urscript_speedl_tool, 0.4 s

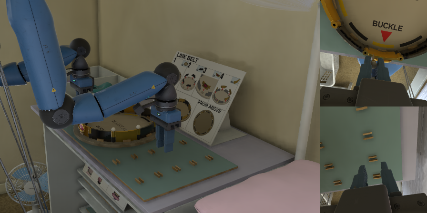R 25 536 1114, 0 100 0, 56 0 -83, 30. L -281 528 1413, -1 100 1, 56 1 -83, 13. Base. Camera 648, 1 34 94, 100 -2 0

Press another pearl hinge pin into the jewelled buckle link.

speedl(in_tool([0.000, 0.000, 0.000, 0.00, 0.00, 0.00]), a=5) # right
rq_move(174) # right
speedl(in_tool([-0.008, 0.145, 0.004, 0.00, 0.00, 0.00]), a=5) # left
rq_move(254) # left
set_base([0.000, 0.000, 0.000])
